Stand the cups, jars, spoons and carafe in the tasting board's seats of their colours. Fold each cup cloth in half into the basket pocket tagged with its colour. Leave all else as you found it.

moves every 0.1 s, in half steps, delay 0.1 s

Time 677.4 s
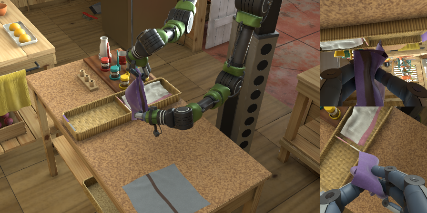C538 R487720584509595530595501470000t500494641i512505644m488506644e530683641 L489757569451544575413483454000t500504641i512493643m488493643e587738602

hold
Lt500489495i500510496m500510496
hold
Lt500488494
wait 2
R499500506498498500500 L498492496494504501500m500511496
R497500508496494500500 L495486490490508501500
R493500511494490501500 L492478481484512501500i500511495
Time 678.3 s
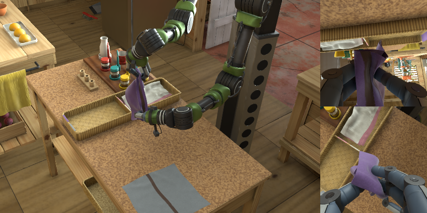C538 R487721584509595530596501471000t500494641i512505644m488506644e530683641 L489757568452545575413483455000t500504641i512493644m488493644e587738602

R491500513492488501500 L490474477480516500500
R491500515492486501500 L488470473476520500500
R491500515492486501500 L487468471474522500500
R491500515492486501500 L485466469472524499500
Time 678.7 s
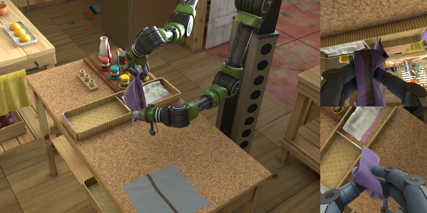C538 R485721585506596526597500477000t500494641i512505644m488506644e530689644 L487753564458553574409478465000t500504642i512493644m488493644e583736597

R491500513492486501500 L483466468472524499500
R493502513492488501500 L481464470470524497500m500511495
R491502509492490499500 L478462472470522495500
R491504507490494497500 L476458472468520495500
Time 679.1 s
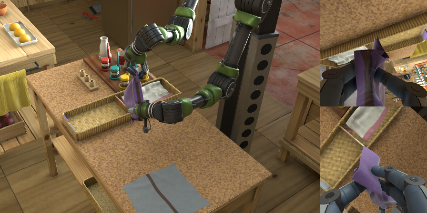C538 R484721587504597522599500484000t500494641i512505644m488506644e531694647 L485749559468564570405474481000t500504642i512493644m488493645e576732589

R490504503490496497500 L476458474468518495500
R490506501486498497500 L474456474464516495500
R488508501486500495500 L472454475460514494500
R488508499484502495500 L470454475456512494500
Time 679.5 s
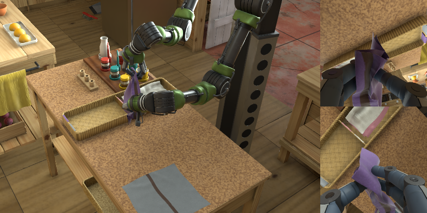C538 R482723587505598517599497487000t500494641i512505644m488506644e530697649 L481743554477577560403474495000t500504642i512494644m488493645e569727584

R488508497482504494500 L466456477454512494500
R488508495482504496500 L466458479454512496500
R489508493484506499500 L465460483456512496500
R489508493486506499500 L467464485458512498500
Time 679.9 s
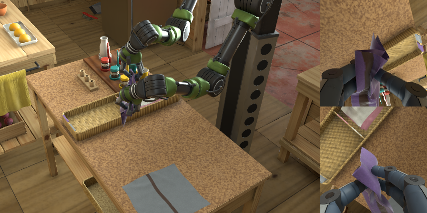C538 R480724585508599507599494485000t500494641i512505644m488506644e528699651 L475736549482590541403477508000t500504642i512494644m488493645e562723581

R491508491486508499500 L469466487460510498500
R491508491486508501500 L469470487462510501500
R491508491486510501500 L469472491462510501500
R491506493488510501500 L469476491464510501500
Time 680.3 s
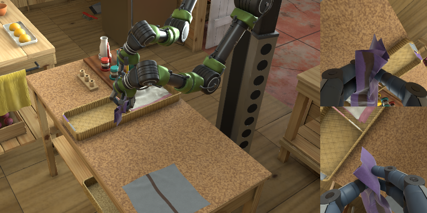C538 R478726583508600500598492482000t500494641i512505644m488506644e527700653 L470732546484596521404480518000t500504642i512494644m488493645e556720581

R491506493490510501500 L470478493466510501500
R491506493492508501500 L474480494470510501500
R492504495492506501500 L480484496476508502500
R494502497 L488488497484506503500
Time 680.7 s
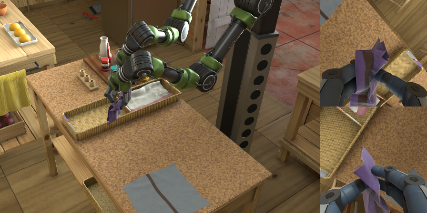C538 R476727582507600494597492477000t500494641i512505644m488506644e527700653 L465729545484599504405484527000t500504642i512494644m488493645e552718583

R498500500t500512495
R500498502498502500500
R502498502
Rt500512494i500490496m500489495
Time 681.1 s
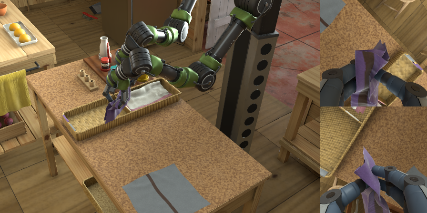C538 R475727581507599492597491476000t500495642i512506644m488507644e526701654 L464728544483599499406484530000t500504642i512494644m488493645e551718583

Rm500488495
hold
R502504504i500489495 L502504504
R502516504e498512498 L502516504e496514498
R502534504e498530498 L502532504e496532498
R502550504e498546498 L502550504e498548500
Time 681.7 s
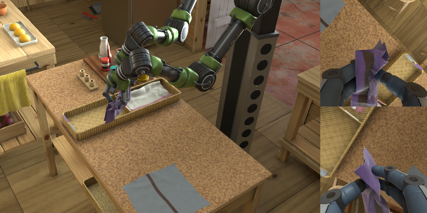C538 R475728581507599492597491476000t500495642i512505644m488506645e526701654 L464729544483599499406484530000t500504642i512494644m488493645e551718583

R502562502e498552498 L500560502e500554500
R502560502e498552498 L500560502e500554500
R502558502e498552498 L502556502e498554500
R502556504e498552498 L502556502e498554500
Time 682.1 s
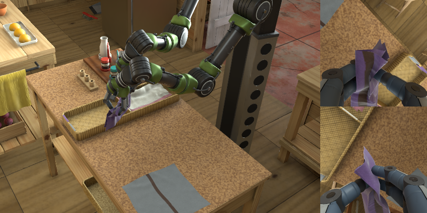C538 R475737581507599492597491476000t500495642i512505644m488506645e526709654 L464738544483599500406484530000t500504642i512494644m488493645e551726584

R502556504e498552498 L502554504e498554500
R502554504e498550498 L502554502e498552498
R500550504e496548498 L502550502e498552498
R500550502e496548496 L502550502e496552498
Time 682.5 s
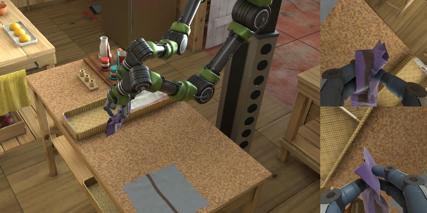C538 R476746581507599492597491476000t500495642i512505644m488506645e526718654 L464747544483599499406484530000t500504642i512494644m488493645e552735584

R502552502e496550496 L502550502e496554498
R502550502e498552496 L502550504e496554498
R502542504e496550496 L502542504e494550495
R502528504e496534496 L502528504e492538495
